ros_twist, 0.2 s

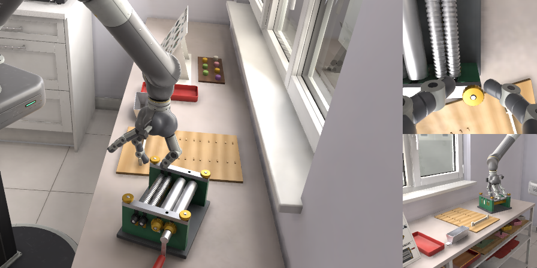R 485 223 146, 0 -4 -100, -100 -8 1, 36, tips 0 -31 176, 30 124 157, 0 29 178, -30 122 159. Base. Camera 961 -597 858, -32 78 -54, 89 44 10

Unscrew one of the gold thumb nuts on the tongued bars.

twist: {linear: {x: 0.014, y: 0.009, z: -0.001}, angular: {x: 0.00, y: 0.00, z: -0.83}}
gripper: {position: 0.037}
thumb: {thumb_x: 0.000, thumb_y: 0.000, thumb_z: 0.000}
index: {index_x: 0.000, index_y: 0.000, index_z: 0.000}
middle: {middle_x: 0.000, middle_y: 0.000, middle_z: 0.000}
ring: {ring_x: 0.000, ring_y: 0.000, ring_z: 0.000}
cmd_vel: {linear: {x: 0.000, y: 0.000}, angular: {z: 0.00}}
